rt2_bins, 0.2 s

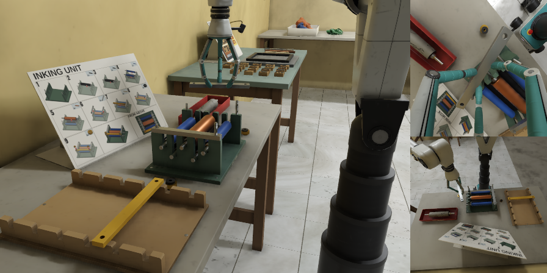R 434 -284 193, 0 0 -100, -19 98 0, 39, tips 0 -10 197, 29 17 201, -29 17 201. Camera 179 836 457, 24 -90 -37, -97 -26 0

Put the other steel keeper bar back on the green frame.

0 132 147 128 128 128 104 220 128 128 128 128 128 128 128 128 128
